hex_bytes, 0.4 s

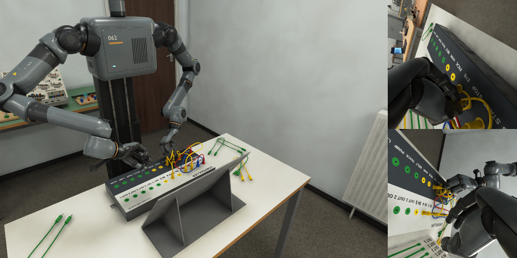R -181 561 757, 74 67 -1, 2 0 100, 24, tips 17 27 123, 25 67 125, 6 67 125, -13 40 67. L -99 672 984, 33 88 -33, 79 -8 60, 3, tips 18 -34 124, 24 -52 124, 6 -55 125, -13 -42 58. Base. Camera 763, 1 46 89, 100 -2 0

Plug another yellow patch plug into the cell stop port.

800800800800800800C0A80080080080080080080080080080080080081E7F781C800800800FFF8007EE7FA8008008008008008008007FF7F2800800800
